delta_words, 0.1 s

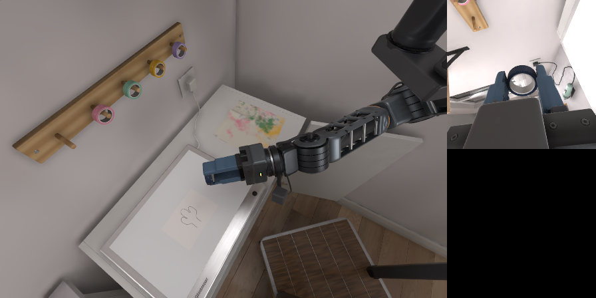R -43 422 193, -98 14 -13, 15 99 -5, 41. Camera 1446, -3 85 52, 100 4 0

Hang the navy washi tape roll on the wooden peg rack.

R left 13 up 8 near 1 tipaway 2 cw 2 close 6
